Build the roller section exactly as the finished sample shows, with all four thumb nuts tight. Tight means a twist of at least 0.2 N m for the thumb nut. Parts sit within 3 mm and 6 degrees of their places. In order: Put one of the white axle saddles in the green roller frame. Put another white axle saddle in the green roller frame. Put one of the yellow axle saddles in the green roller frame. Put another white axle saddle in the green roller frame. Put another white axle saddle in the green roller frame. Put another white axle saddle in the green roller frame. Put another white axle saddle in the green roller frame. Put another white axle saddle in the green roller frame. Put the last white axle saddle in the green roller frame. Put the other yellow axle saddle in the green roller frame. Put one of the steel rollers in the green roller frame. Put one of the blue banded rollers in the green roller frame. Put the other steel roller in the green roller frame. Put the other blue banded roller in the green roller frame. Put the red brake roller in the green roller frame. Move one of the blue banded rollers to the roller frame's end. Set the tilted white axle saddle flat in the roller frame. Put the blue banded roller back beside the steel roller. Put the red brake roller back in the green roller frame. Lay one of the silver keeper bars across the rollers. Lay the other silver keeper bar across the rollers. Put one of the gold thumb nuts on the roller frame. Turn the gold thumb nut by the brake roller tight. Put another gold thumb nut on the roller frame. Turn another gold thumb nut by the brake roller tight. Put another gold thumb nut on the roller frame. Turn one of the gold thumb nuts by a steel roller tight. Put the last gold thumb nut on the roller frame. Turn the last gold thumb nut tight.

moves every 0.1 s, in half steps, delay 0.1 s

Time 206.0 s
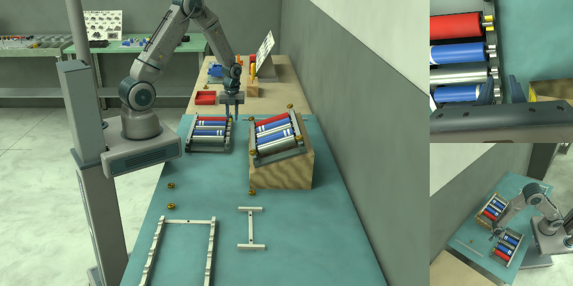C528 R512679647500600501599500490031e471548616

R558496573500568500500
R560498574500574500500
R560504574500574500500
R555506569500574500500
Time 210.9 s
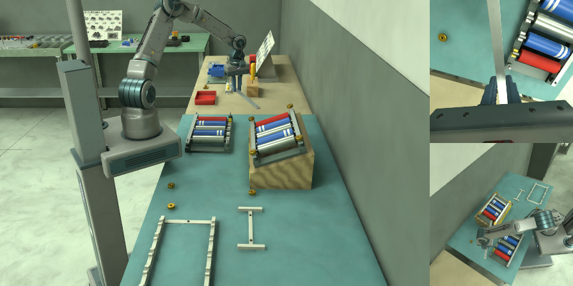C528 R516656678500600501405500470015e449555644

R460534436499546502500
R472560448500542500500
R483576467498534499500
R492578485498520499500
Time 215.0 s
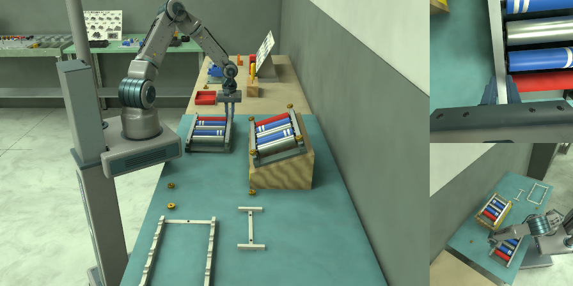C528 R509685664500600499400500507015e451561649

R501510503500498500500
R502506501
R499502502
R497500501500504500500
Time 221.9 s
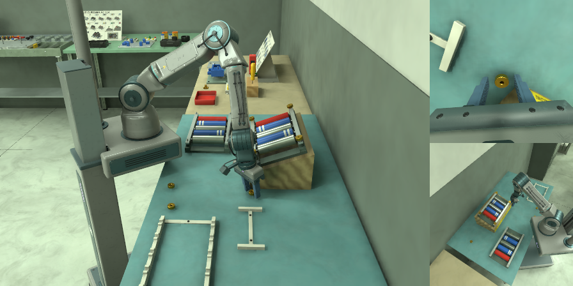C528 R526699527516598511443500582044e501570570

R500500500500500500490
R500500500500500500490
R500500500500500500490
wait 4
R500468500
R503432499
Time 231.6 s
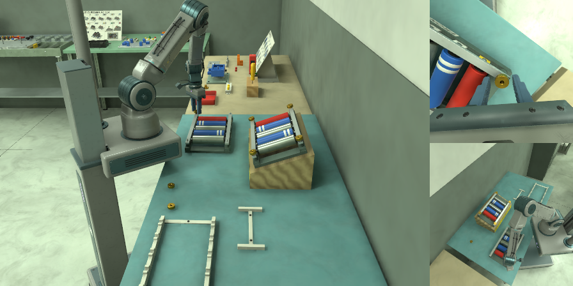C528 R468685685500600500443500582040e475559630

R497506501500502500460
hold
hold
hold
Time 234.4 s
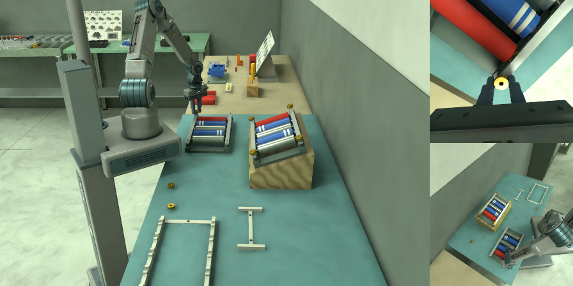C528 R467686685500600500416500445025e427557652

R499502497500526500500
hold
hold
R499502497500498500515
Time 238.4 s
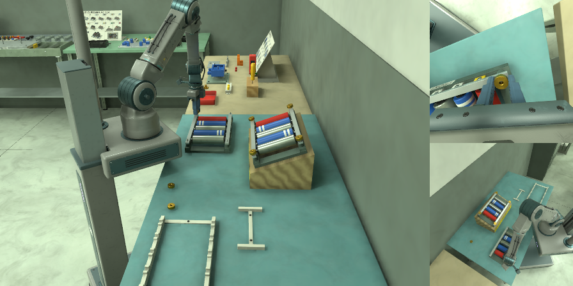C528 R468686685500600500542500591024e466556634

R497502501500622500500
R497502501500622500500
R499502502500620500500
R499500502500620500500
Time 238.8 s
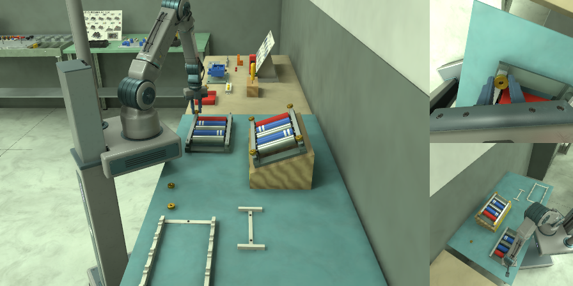C528 R468686685500600500597500524024e456554639

R501500503500620500500
R501500503500622500500
R501500503500622500500
R501500503500620500500
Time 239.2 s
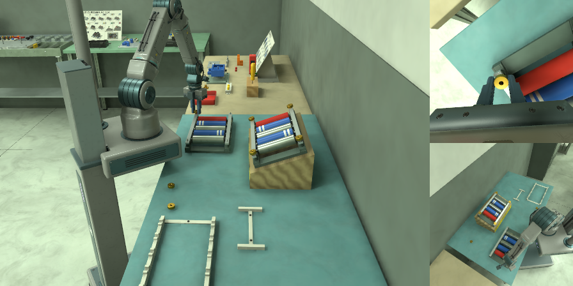C528 R467686685500600500579500439024e448553643

R504500502500620500500
R504500502500622500500
R504500502501622498500
R504500502501620498500
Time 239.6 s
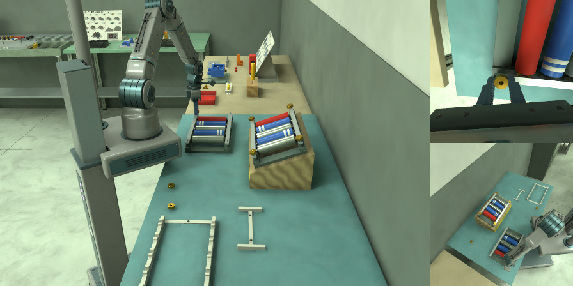C528 R467687685500600500501500400024e439554647

R504500502500620500500e448514524
R503500499500622500500
R503500499498622499500
R503500499498594499514
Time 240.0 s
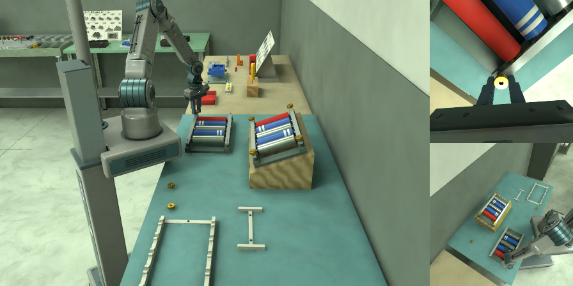C528 R467687686499600500423500437024e429557651

R503500499499546497512
hold
R501500498500500500500
R501500498500472500500
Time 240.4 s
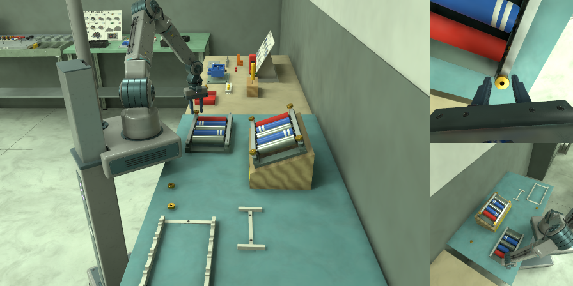C528 R468687686500600500407500464036e424558653

R499500497500424500500
R498500499500390500500
R500500500499380502500
R500500500499380502500
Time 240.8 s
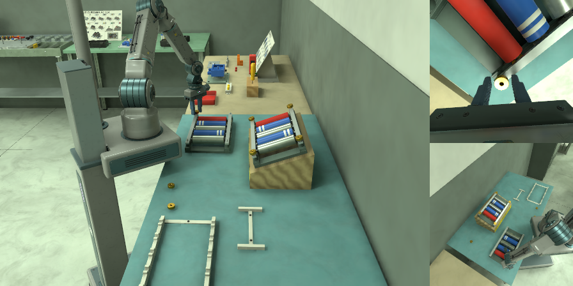C528 R468687685500600500442500418036e429556651

R500500500500380500500
R500500500500380500500
R498500499500380500500
R500498500500378500500
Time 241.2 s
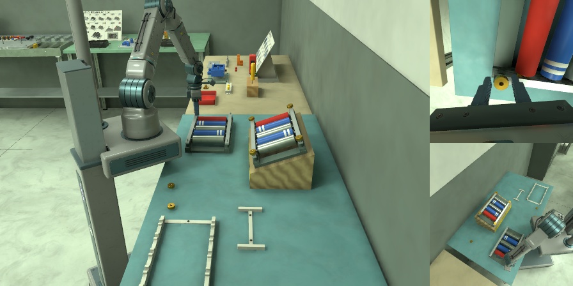C528 R468687685500600500527500404036e438554647

R501498498500378500500
R502500501500380500500
R500502500500380500500
R500502500500380500500
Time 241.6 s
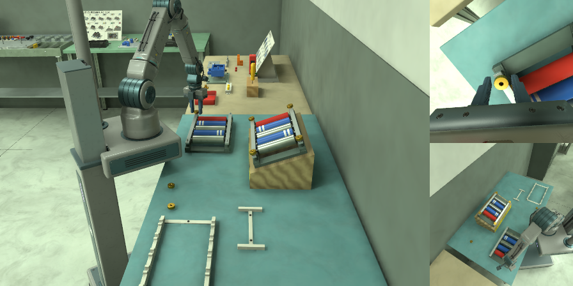C528 R468687685501600500592499462036e447553643

R498500499499380502500
R500500500499380502500
R500500500500380500500
R501500498500380500500
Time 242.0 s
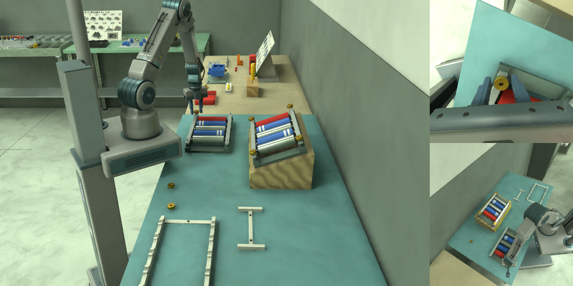C528 R468687686500600500587500548036e457554639

R501500498500380500500
R500500500500380500500
R498500499500380500500
R500500500500406500464
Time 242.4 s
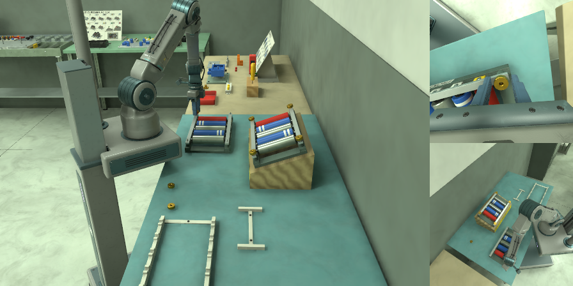C528 R468687686500600500517500599036e466556635

R500500500502454501500
hold
R500500500500500500500
hold
hold
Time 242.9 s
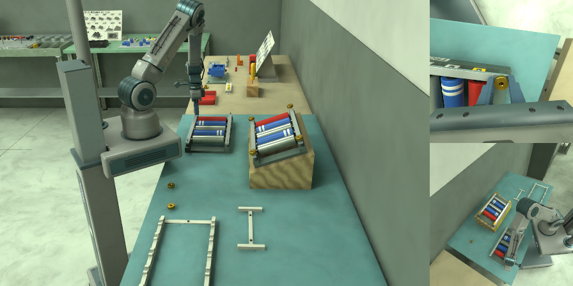C528 R468687686500600500485500599024e470558632

R500500500500550500500
R500500500500600500500
R500500500500620500500
R500500500500620500500
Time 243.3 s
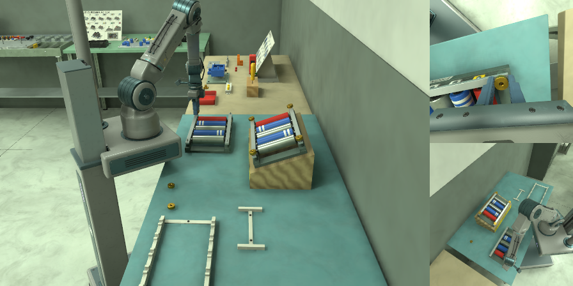C528 R468687686500600500531500595024e467556634

R500500500500620500500
R500500500500622500500
R500498500500622500500
R500498500500620500500
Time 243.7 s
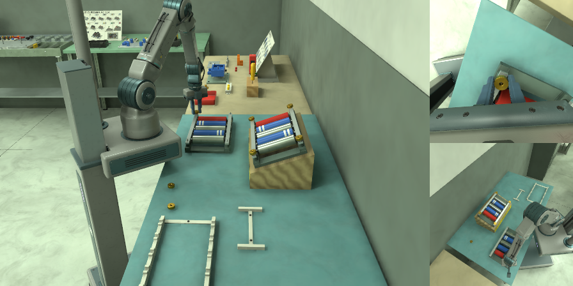C528 R468687685500600500594500534024e458554638

R500498500500620500500e452496521
R500498500500620500500
R500498500500620500500
R500498500500620500500
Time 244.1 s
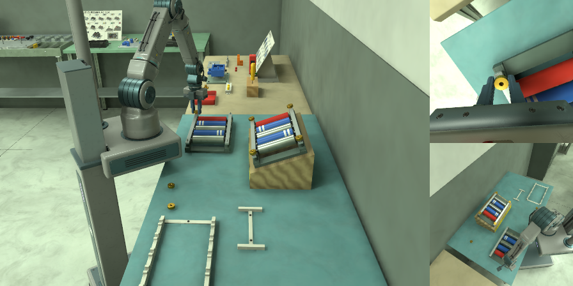C528 R468687685500600500586500448024e448553643

R500498500500622500500
R500498500500622500500
R500498500500620500500
R500500500500620500500
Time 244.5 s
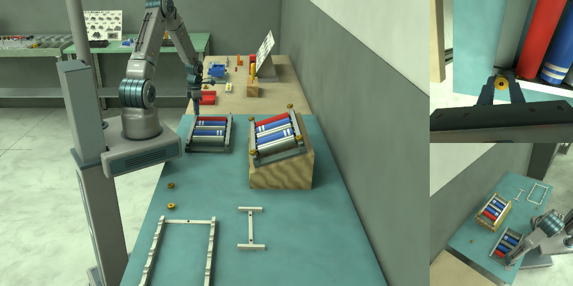C528 R468687685500600500512500401024e440554647

R500500500500620500500
R500500500500620500500
R500500500500620500500
R500500500500612500515
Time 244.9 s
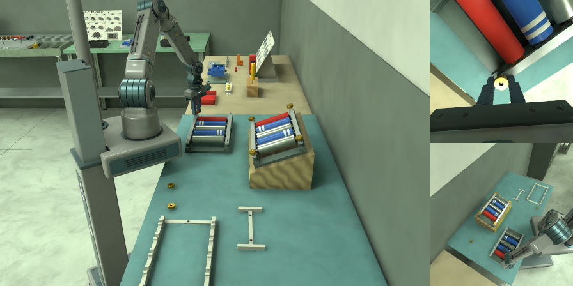C528 R467687685500600500430500428024e431556651

R500500500500572500512
hold
hold
R501502498498492499500
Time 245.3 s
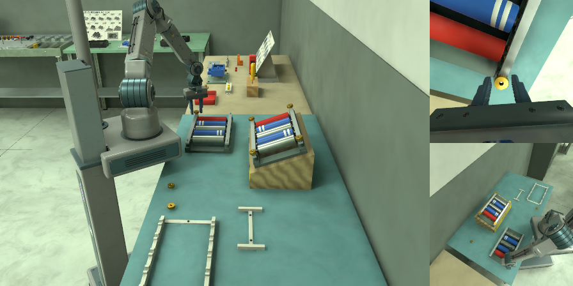C528 R467687686500600500407500464036e425558653

R501502498498450499500
R500500500500404500500
R500498500502382501500
R500498500500380500500
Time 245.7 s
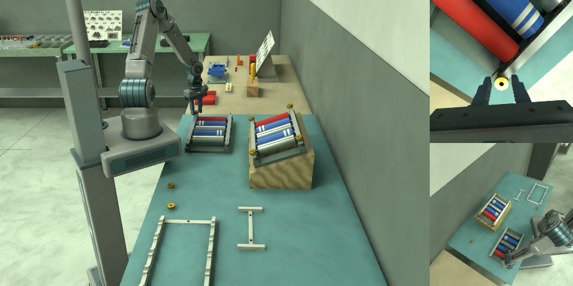C528 R468687686500600500433500426036e429557652

R500500500500380500500
R500500500499378502500
R503500499500378500500
R502500501500380500500
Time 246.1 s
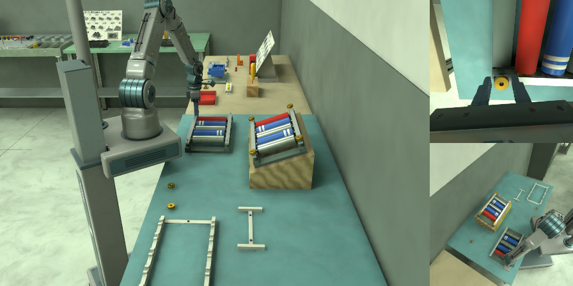C528 R468687685500600500517500401036e438555647

R500500500500380500500
R500498500500380500500
R500498500500380500500
R500500500500380500500
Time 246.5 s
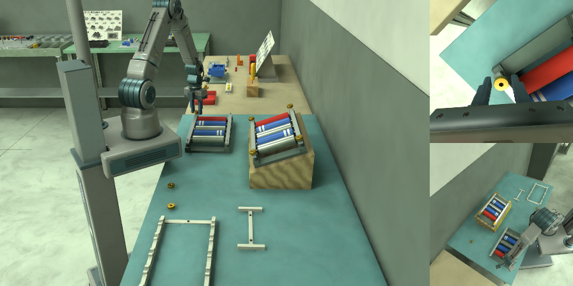C528 R468687685500600500588500452036e447554643

R500500500500380500500
R499500497500380500500
R499498497500380500500e535504484
R500498500500380500500
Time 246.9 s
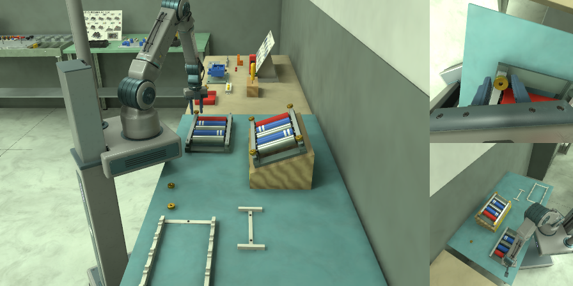C528 R468687685500600501592500538036e456554639

R500500500500380500500
R501500498500380500500
R499500497500378500500
R498500499500386500464
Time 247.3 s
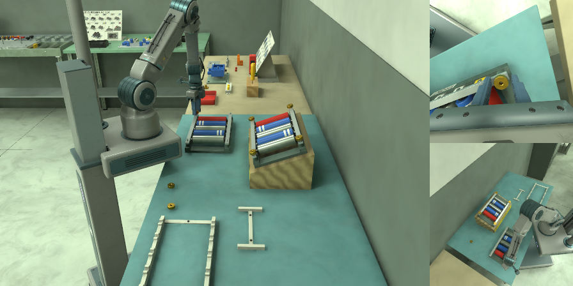C528 R468687685500600500528500596036e465556635

R500500500500430500500
R500500500500476500500
R501500498500496500500
R499500497500508500500
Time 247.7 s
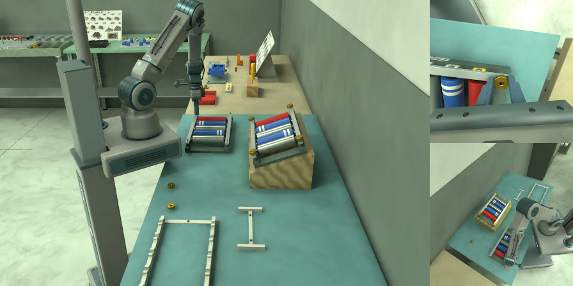C528 R468687686500600500485500599024e470557632

R498500499500550500500
R498502499500596500500
R498502499500618500500
R500502500500622500500
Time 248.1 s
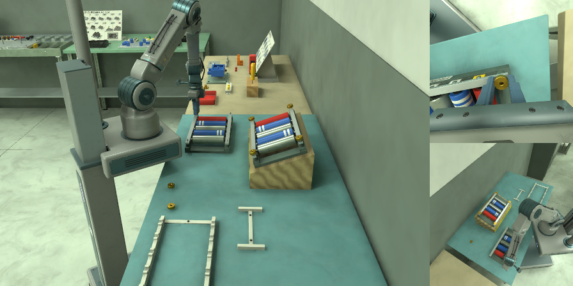C528 R468687685500600500531500595024e467556634

R499502502500622500500
R499502502500622500500
R499502502500622500500
R499502502500622500500
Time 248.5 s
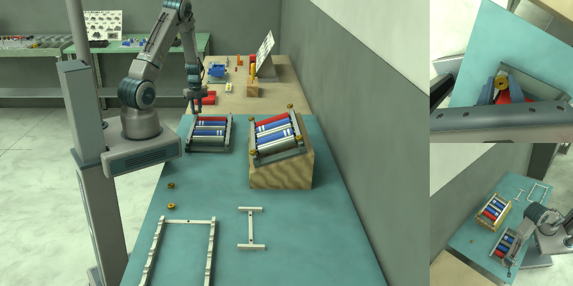C528 R468687685500600501594500535024e458554638

R499502502500622500500
R500504500500622500500
R500504500500622500500
R500502500500622500500
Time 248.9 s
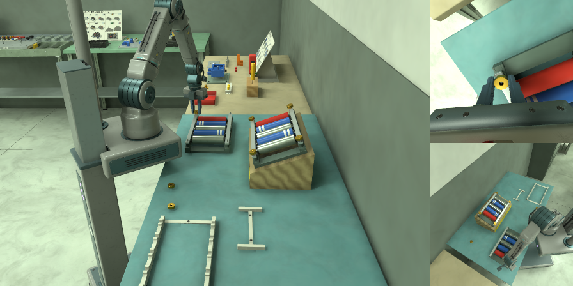C528 R468687685500600500586500449024e449553642

R500502500500622500500
R500502500500622500500
R500502500500622500500
R502502501500622500500
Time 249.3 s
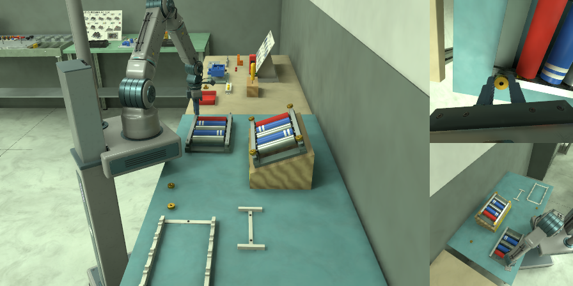C528 R468687685500600500513500401024e440554646

R502502501500622500500
R500502500500622500500
R500502500500622500500e447518523
R500502500498614499515
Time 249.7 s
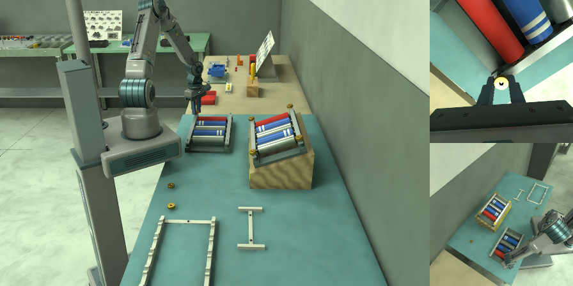C528 R467687685500600500431500428024e431556650

R500502500498572499512
R502502501500526500500
R502500501
hold
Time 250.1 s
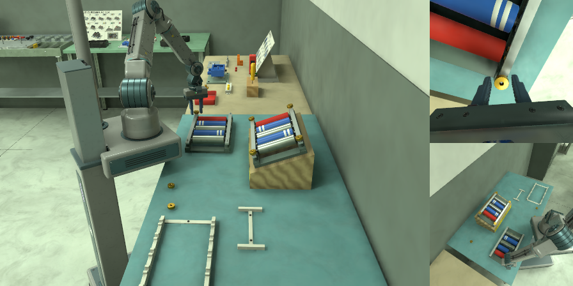C528 R468687686500600500407500464036e424559653

hold
hold
R501500498500450500500
R501500498500400500500
